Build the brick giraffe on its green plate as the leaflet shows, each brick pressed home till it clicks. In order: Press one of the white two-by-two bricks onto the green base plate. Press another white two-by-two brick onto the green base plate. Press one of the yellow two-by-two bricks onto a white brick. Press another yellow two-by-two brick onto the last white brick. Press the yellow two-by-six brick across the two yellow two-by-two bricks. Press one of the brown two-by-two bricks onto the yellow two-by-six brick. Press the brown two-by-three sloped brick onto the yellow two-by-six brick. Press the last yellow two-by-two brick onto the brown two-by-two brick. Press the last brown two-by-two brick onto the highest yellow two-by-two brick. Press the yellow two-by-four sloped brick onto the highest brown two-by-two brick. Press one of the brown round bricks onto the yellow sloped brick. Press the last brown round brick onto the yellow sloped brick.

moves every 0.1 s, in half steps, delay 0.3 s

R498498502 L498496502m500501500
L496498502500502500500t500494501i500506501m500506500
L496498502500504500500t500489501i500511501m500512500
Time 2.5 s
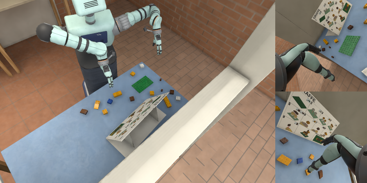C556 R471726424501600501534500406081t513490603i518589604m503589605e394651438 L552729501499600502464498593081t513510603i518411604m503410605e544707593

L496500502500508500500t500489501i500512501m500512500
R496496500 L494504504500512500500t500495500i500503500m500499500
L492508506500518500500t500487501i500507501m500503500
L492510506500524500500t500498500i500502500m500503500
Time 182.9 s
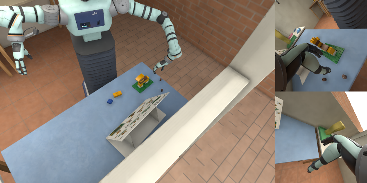C556 R379666397501600500500500400081t513490603i518589604m503589605e318644462 L560757470501600501589498546048t513491605i518431605m503431605e559692544

L518548509498482498500
L510546506500490498500
L502540502
L500528502
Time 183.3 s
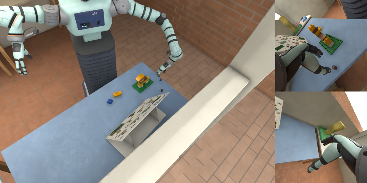C556 R379666397501600500500500400081t513490603i518589604m503589605e318644462 L566769472501600502577498564048t513491605i518431605m503431605e557698546

L500514502
L498504502
hold
hold
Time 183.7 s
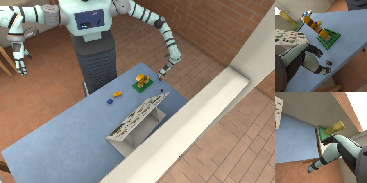C556 R379666397501600500500500400081t513490603i518589604m503589605e318644462 L568777473501600502575498566048t513491605i518431605m503431605e556702544

hold
hold
hold
L498498500
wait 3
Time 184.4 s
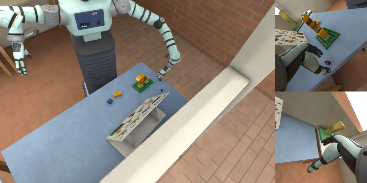C556 R379666397501600500500500400081t513490603i518589604m503589605e318644462 L567778473501600502575498566048t513491605i518431605m503431605e556702544

Lt500494500i500505500m500505500
L498500500
L498504500i500505500m500505500
L498508502t500495500i500505500m500505500
L498512500t500496500
L498512500t500496499m500501499
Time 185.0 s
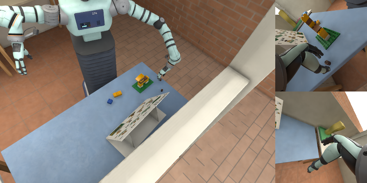C556 R379666397501600500500500400081t513490603i518589604m503589605e318644462 L567778472501600502575498566038t513486605i518435605m503436605e555703544

L496510500t500498500m500501500
L496510500
L498506502
L500502502
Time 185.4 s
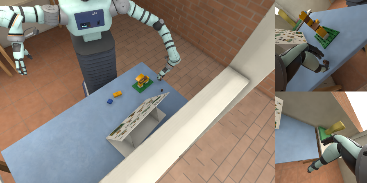C556 R379666397501600500500500400081t513490603i518589604m503589605e318644462 L567782472501600502575498566031t513482604i517439605m503439605e554705542

hold
hold
hold
Lt500495500i500505500m500505500
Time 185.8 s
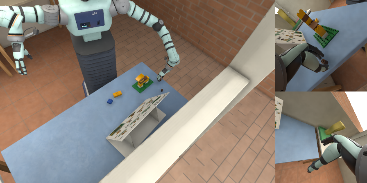C556 R379666397501600500500500400081t513490603i518589604m503589605e318644462 L567783472501600502575498566030t513482605i517439605m503439605e554706542

hold
Lt500494500i500506500m500505500
Lt500495500i500506500m500505500
Lt500495500i500506500m500505500
Lt500495500i500506500m500505500
Lt500495500i500506500m500505500
